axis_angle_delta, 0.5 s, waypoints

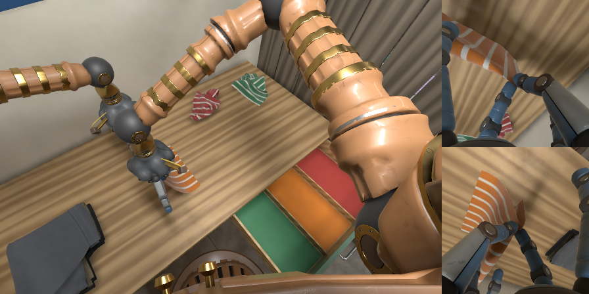R 461 101 1058, 0 1 -100, -11 99 1, 0, tips 0 -7 179, 115 0 177, 0 12 180, -115 0 177. L 682 184 1056, 1 0 -100, -11 99 0, 0, tips 0 9 180, 115 0 177, 0 -10 180, -115 0 177. Base. Head -15 57. Camera 107 -16 1735, 52 -14 -84, -26 -97 0

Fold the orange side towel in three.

right position: -0.9 0.4 6.1; rotation: -0.60 0.79 0.15 0.2; thumb: 0.0 0.9 -0.6; index: 0.1 0.0 0.0; middle: 0.0 -1.6 -0.9; ring: 0.0 0.0 0.0
left position: -0.6 0.6 6.2; rotation: 0.26 0.95 -0.15 0.3; thumb: 0.0 -1.0 -0.6; index: 0.0 0.0 0.0; middle: 0.0 1.6 -0.9; ring: -0.1 0.0 0.0
base: 0.0 0.0 0.0
